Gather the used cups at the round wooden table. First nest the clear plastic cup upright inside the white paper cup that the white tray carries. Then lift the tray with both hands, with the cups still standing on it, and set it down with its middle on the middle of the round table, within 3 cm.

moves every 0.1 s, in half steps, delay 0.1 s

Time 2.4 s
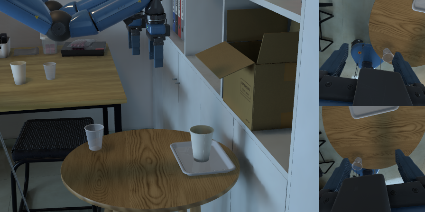C520 R496619673500600500516500401094e421585660 L476625738500600500516500401094e400590747

hold
R492500503501498496500 L501498499500500497500
R483500509503498492500 L507496499499498493491
R468504516504496484500 L516492496499498484500
R451502524508492477497 L523486494499498476493
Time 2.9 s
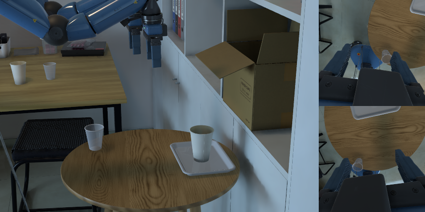C520 R494619674505600501517501402094e419588660 L477625737504600499517499401085e400591747

R436500527511490472500 L525484491497496472500
R432498528511490469496 L527484493497496469493
R431500530510488470500 L530484493497496469500
R434502530510488470500 L531484491497494469492
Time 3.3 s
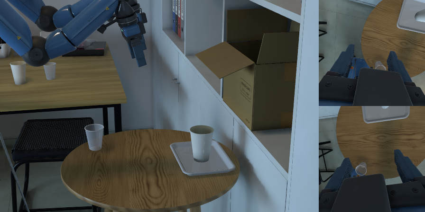C520 R480619680526596510525503403090e402604660 L483621736526597498519493402071e396595746

R435502531511490469500 L531482491497494469500
R434500530513490470497 L530482493497496469493
R434500530511490472500 L530482493497496469500
R434500530510490470500 L530482493496496467493
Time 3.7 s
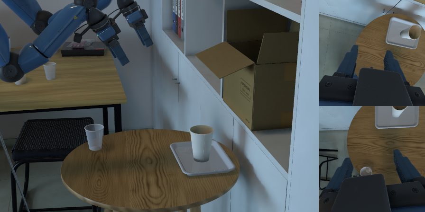C520 R466619687546586521534504406087e380617658 L490618734547588497520486403056e391599746

R434498530511490469500 L530482493496496467500
R432498531511488469497 L530480493499496467494
R434498530511488469500 L528480491499496470500
R435496528511490472500 L527480493497496472497
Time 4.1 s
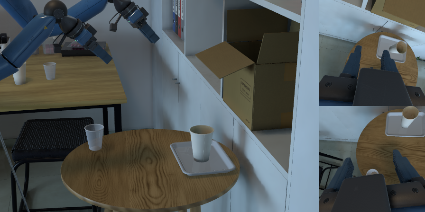C520 R451619694563571531542502409084e356623652 L497614732567574497519479404043e386603746

R446496523510492476500 L521486496497496475500
R462498516507494482500 L516490496499498482500
R479500510504496490500 L508494497499500490500
hold
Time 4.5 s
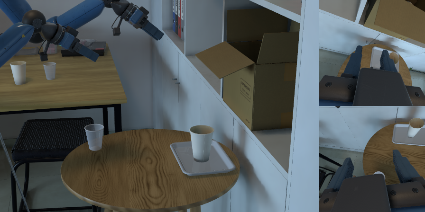C520 R440618698572558538547500412084e337623643 L501610731578562497517474405040e383606746

hold
hold
hold
R499502499 L500502500
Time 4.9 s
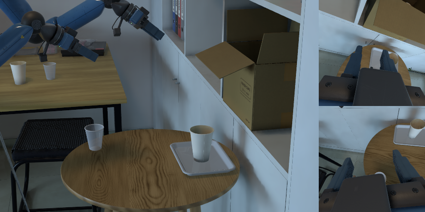C520 R440618699572557539548500412084e336622642 L502611731579562497517474405040e383606746

R499508499e500510500 L500508500e500510500
R499520499e500522500 L500518500e500522500
R500528500e500532500 L500528500e499532499
R501536501e500536500 L500536500e499538499
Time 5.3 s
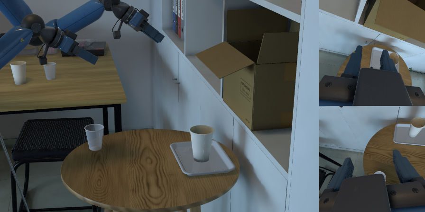C520 R440622698572557539548500412084e335625642 L501614731579562497517474405040e383608746

R501546501e497540497 L500546500e497542500
R500550500e494540497 L500550500e496544499
R499546499e494540497 L500546500e497542500
R497542500e499540499 L497542500e499542499
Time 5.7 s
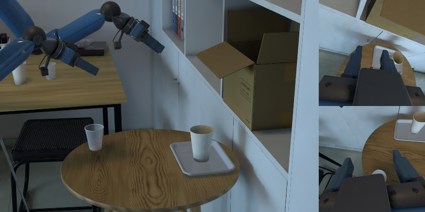C520 R440632698572557539548500412084e335633642 L502624731579562497517474405040e383617746

R499540501e500540500 L497540500e499542499
R500540500e500540500 L500540500e500540500
R500538500e501540501 L500536500e501540499
R500538500e501542501 L500538500e501540499
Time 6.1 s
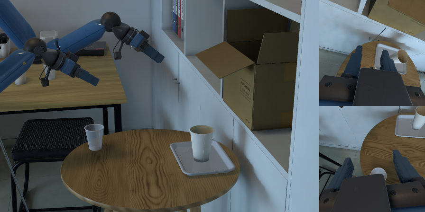C520 R440641698572557539548500412084e335642641 L501633731579562497517474405040e382626746

R500540500e500542500 L500540500e500542500
R500540500e500542500 L500540500e500542500
R500540500e500542500 L500540500e500542500
R500540500e500542500 L500542500e499542499
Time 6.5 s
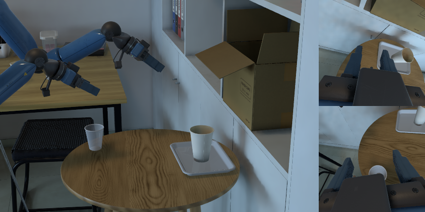C520 R440650698572557539548500412084e335651641 L501642731579562497517474405040e382635746

R500542500e499540499 L500542500e499542499
R500538500e500540500 L500538500e500540500
R500538500e500540500 L500536500e500540500
R500538500e500540500 L500536500e500540500
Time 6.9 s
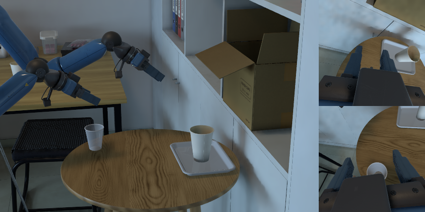C520 R440659698572557539548500412084e335660641 L502651731579562497517474405040e382644746

R500540500e500540500 L500540500e499540499
R500538500e500540500 L500540500e499540499
R500538500e499540499 L500540500e499540499
R499538499e500540500 L500536500e499540499
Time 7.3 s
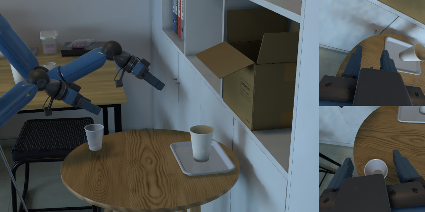C520 R440668698572557539548500412084e335669641 L502660731579562497517474405040e382653746

R497538500e500540500 L499536501e500540500
R499532501e504540501 L499532501e501540499
R500522500e506536503 L500524500e503534497
R500512500e504522501 L500512500e503520497
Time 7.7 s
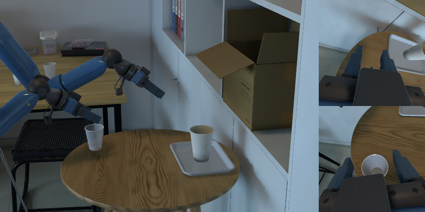C520 R440676698572557539548500412084e335678642 L501668731579562497517474405040e383662746

L499504499
R500502500
hold
hold
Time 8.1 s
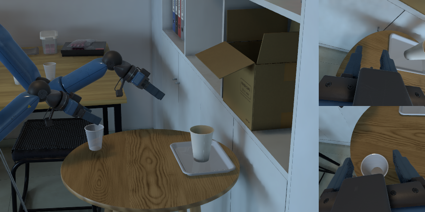C520 R440677698572557539548500412084e336681642 L501669731579562497517474405040e383664746

hold
R501510501500500500497
R503518503
R504526504 L500500500
R507532504
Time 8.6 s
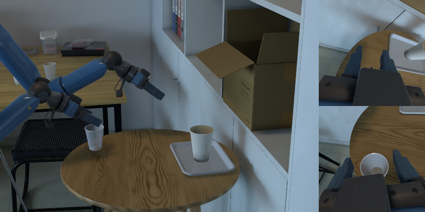C520 R440679699572557539548500412084e335681642 L501669731579562497517474405040e383664746

R507530504
R503522503500500500497
R501512501
R500502500500500500497
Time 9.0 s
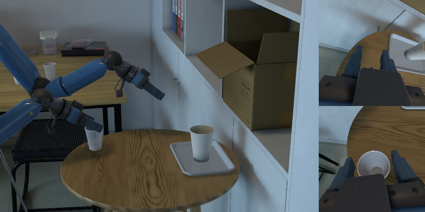C520 R442685700572557539548500412078e334680641 L502669731579562497517474405040e383664746

hold
R500500500500500500497
hold
R500500500500500500497
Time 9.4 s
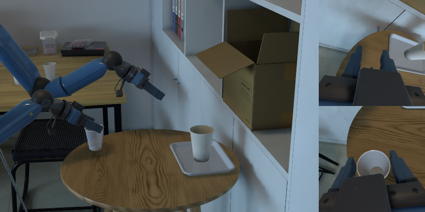C520 R442685700572557539548500412072e334680641 L501669731579562497517474405040e383664746

hold
R500498500500500500497
hold
hold
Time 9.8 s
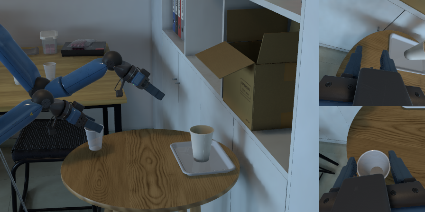C520 R442685700572557539548500412067e334680641 L501669731579562497517474405040e383664746

hold
R500482500
R503462500
R521442496500502500500
R544430487500504500500
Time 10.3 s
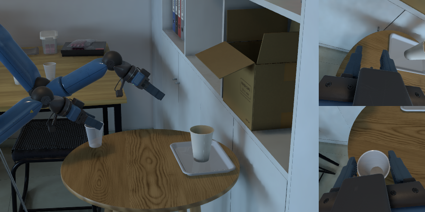C520 R442681700572557539548500412067e336681642 L501669731579562497517474405040e383664746

R569440479500508500500
R588458474500510500500
R596468471500512500500
R596470471500512500500
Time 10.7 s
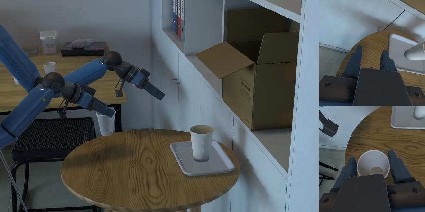C520 R456669695574557536543501410066e353682650 L501669731579562497517474405040e383664746

R596472471499512499500
R596472471499512499500
R596470471500512500500
R595470473500512500500
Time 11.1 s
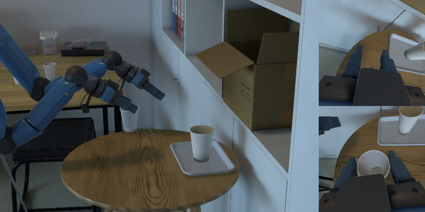C520 R478662689577557529535500406066e372678655 L501669731579562497517474405040e383664746

R595472473500512500500
R596472471499510499500
R596474471499510499500
R596478471500512500500
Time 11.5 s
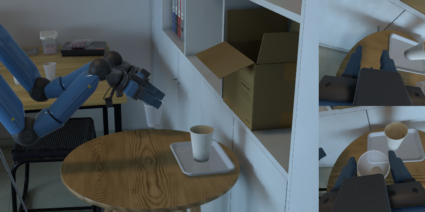C520 R499656683579557522527500404067e390670657 L502669731579562497517474405040e383664746

R598484473500512500500
R599490471500512500500
R596496471501512499500
R592502473500512497500
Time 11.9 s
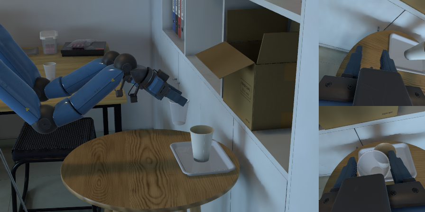C520 R521652676580558515519500402067e406660657 L501669731579562497517474405040e383664746

R571504480499508499500
R545502489500506500500
R520500494
R504500499
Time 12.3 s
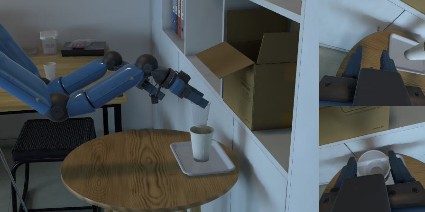C520 R537653671581558510512500401067e416650656 L502669731579562497517474405040e383664746

hold
hold
hold
hold
R500504500 L500502500
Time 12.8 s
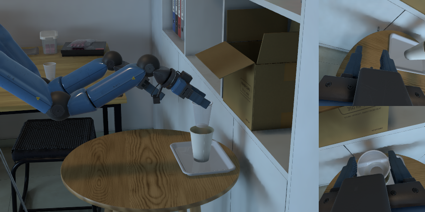C520 R538653671581557510512500401066e417649656 L502669731579562497517474405040e383664746

R500516500e500516500 L500514500e500516500
R499530501e500534500 L500532500e500534500
R500544500e499544501 L500546500e499544499
R500552500e497546500 L500552500e496544499
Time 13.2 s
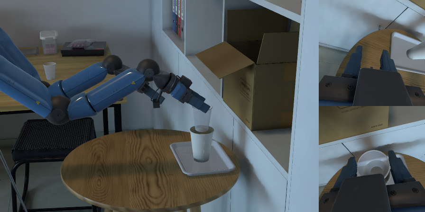C520 R538658671581557510512500401066e417653657 L501674731579562497517474405040e383668746

R500550500e497544500 L500548500e497544500
R500540500e500542500 L500540500e499542499
R500538500e500542500 L499536501e500542500
R499540499e500542500 L497540500e499542499
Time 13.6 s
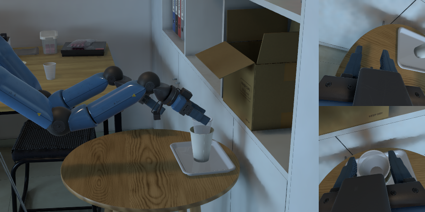C520 R538669671581557510512500401067e416663656 L502685731579562497517474405040e383677746

R500534500e500540500 L500534500e501540499
R500520500e503530500 L500520500e504532499
hold
hold
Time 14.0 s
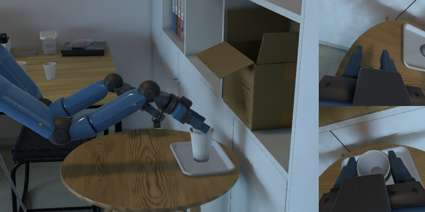C520 R538675671581557510512500401067e417671656 L502691731579562497517474405040e383686746

hold
hold
L500502500
R500500500500500500515
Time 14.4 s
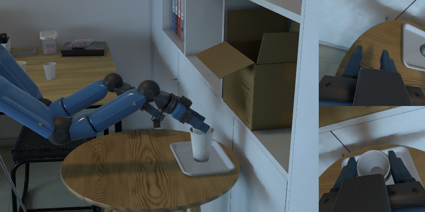C520 R538675671581557510512500401067e417671656 L501691731579562497517474405040e383686746

hold
hold
hold
hold
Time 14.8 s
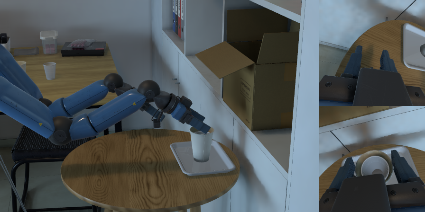C520 R538675671581557510512500401082e417671656 L502691731579562497517474405040e383686746

hold
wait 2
R501484490 L506500492
R506472475501500501484 L516502482501500499497
R515476445507498504500 L528504466
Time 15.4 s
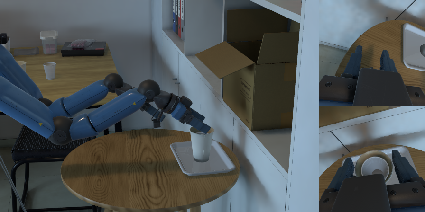C520 R538673670581557510512500401082e417671656 L502691731579562497517474405040e383686745

R522492418511496508468 L538506453
R527500402516494510500 L547506445
R527508405517494511460 L551506440500500500496
R522530418517496511500 L549506442
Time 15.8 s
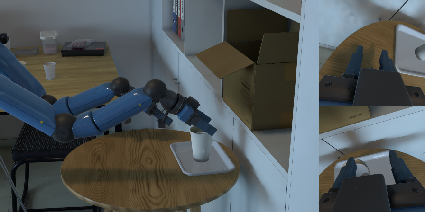C520 R543671654578561517514509401063e422664646 L510692721579562497517474405037e390680741

R517556435517496511484 L548506443
R508582460513496510500 L547506445
R503590483510496507500 L544504450
R499576496507498504500 L531502463
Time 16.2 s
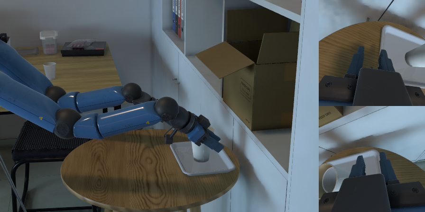C520 R546682640572564527516522404033e426657636 L521694708579562497517475405033e399668733

R499548499503500503500 L518500479500500500497
R497524500501500501500 L508500491500500500497
hold
R500502500
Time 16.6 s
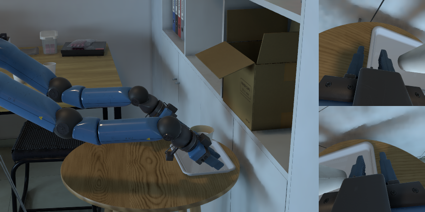C520 R546694639570565530517526405033e426656635 L526695703579562498517475405033e404659730

R500500500
hold
hold
R499514504500500500493 L499514496500500500496
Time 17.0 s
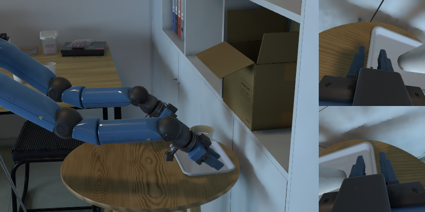C520 R546695639570565530517526405033e426656635 L526695703579562497517475405030e404659730

R497528508 L500528492
R499534510 L501534490
R500532508 L503530492
R499518504 L500518494
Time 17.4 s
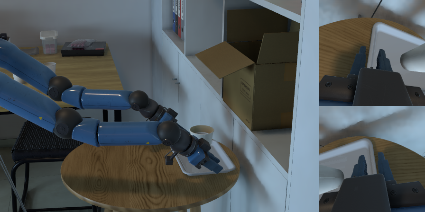C520 R546700640570565530517526405026e426656636 L526700701579562497517475405026e405658729

L500504497
R499498501
R499498501500500500474 L500498500500500500474
hold
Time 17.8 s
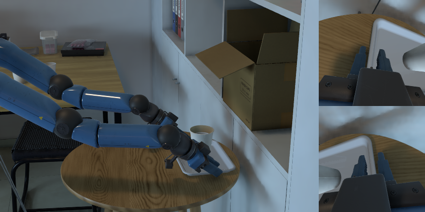C520 R546702641570565530517526405026e426657636 L527702700579562497517475405026e405656728

hold
hold
hold
L499500501500500500500
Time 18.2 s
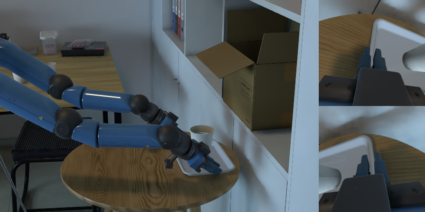C520 R546702641570565530517526405011e426657636 L527702700579562497517474405010e406656728

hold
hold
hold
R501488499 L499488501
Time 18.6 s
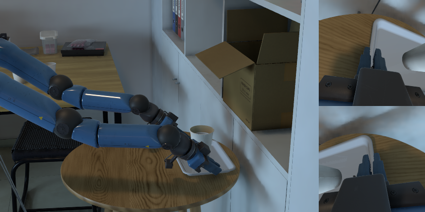C520 R546702641570565531517527405010e426657636 L527702700579561497517473405010e405657729

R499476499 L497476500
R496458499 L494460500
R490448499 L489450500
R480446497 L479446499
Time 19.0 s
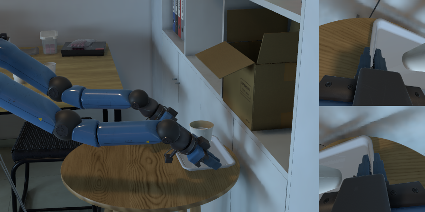C520 R546696641570565530517526405011e426658636 L526696700579562497517474405011e404658729

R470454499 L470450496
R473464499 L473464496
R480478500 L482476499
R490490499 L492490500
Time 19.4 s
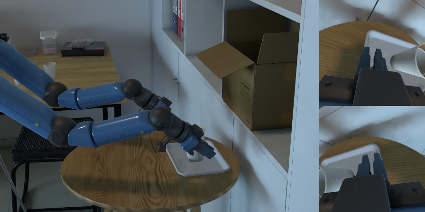C520 R540687640570565530517526405012e422664636 L520687700579562497517474405012e401664729

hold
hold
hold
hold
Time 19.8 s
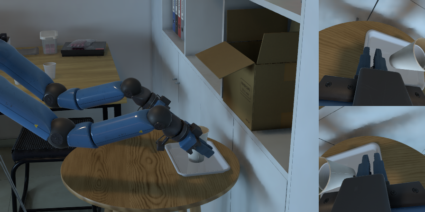C520 R539686640570565530517526405007e421665636 L520686700579562497517474405008e400665729

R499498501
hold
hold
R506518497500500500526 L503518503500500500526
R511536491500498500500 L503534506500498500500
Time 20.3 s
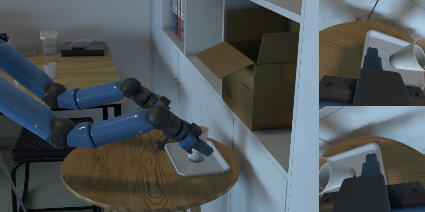C520 R539686640570565530517526405000e421665636 L520686700579562497517474405000e400665729

R513542490 L504542507
R511538491 L506538506500498500500
R507524496 L503524506
hold
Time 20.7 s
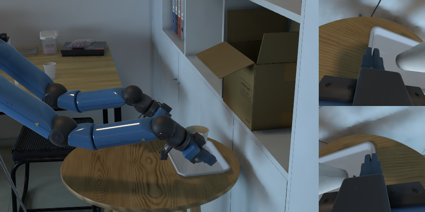C520 R542694639570565531518526405009e423662635 L521694701579562498518474405011e400665729

hold
hold
hold
hold
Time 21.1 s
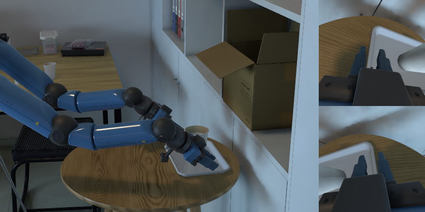C520 R542695639570565531518526405026e423662635 L521695701579562498518474405026e400665730

R499512504500498500500 L501512496
R499526507 L501526493
R497532508 L500532492
R497528508 L500528492
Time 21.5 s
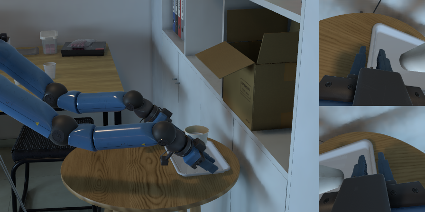C520 R542699640569565531518526405026e423662635 L521699701579562499518474405026e400665729

R499518504 L500516494
hold
R500498500
R500498500500500500474 L500498500500500500474
hold
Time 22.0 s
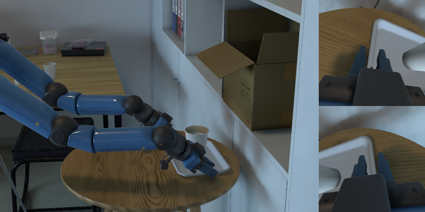C520 R542702640569565531518526405026e423663635 L522702700579562498518474405026e400664729

hold
hold
hold
hold
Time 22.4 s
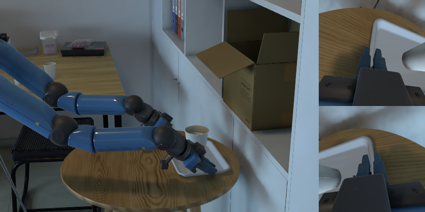C520 R542702641569565532519526405010e423662635 L522702699579562498518474405010e401664728

hold
hold
hold
R499490499 L499490501
R499476499 L499478501
